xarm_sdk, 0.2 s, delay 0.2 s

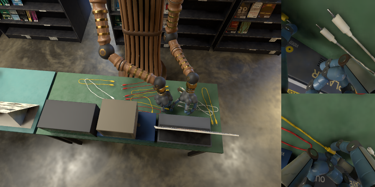R 644 242 823, 25 24 -94, 11 95 28, 0, tips 0 16 154, 22 0 179, 0 -25 111, -22 0 179. L 670 393 825, 59 -2 -81, -79 16 -59, 0, tips 0 -14 159, 107 0 179, 0 24 113, -20 0 179. Base. Camera 1098 121 2061, -41 -6 -91, -9 100 -3
right.set_servo_cartesian([643.9, 241.7, 823.3, 163.5, 12.5, 170.0])
right.set_gripper_position(0)
right.move_thumb(0.0, 16.4, 154.1)
right.move_index(22.3, 0.0, 178.9)
right.move_middle(-0.1, -24.5, 111.1)
right.move_ring(-22.0, 0.0, 178.8)
left.set_servo_cartesian([670.4, 392.9, 825.4, -143.9, 4.5, -97.8])
left.set_gripper_position(0)
left.move_thumb(0.0, -13.6, 159.5)
left.move_index(107.3, -0.2, 178.9)
left.move_middle(0.2, 24.2, 113.4)
left.move_ring(-19.6, 0.4, 178.6)
base.move(0.0, 0.0, 0.0)

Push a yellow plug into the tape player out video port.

right.set_servo_cartesian([643.8, 241.8, 823.3, 163.5, 12.5, 170.0])
right.move_thumb(0.0, 19.4, 150.9)
right.move_index(22.5, 0.0, 178.9)
right.move_middle(-0.1, -25.7, 113.1)
right.move_ring(-22.1, 0.0, 178.8)
left.set_servo_cartesian([669.9, 394.7, 834.1, -143.9, 4.5, -97.8])
left.move_thumb(0.0, -17.4, 156.7)
left.move_index(107.3, 0.0, 178.5)
left.move_middle(0.3, 25.9, 114.1)
left.move_ring(-19.5, 0.4, 178.6)
base.move(-0.1, 0.0, 0.0)
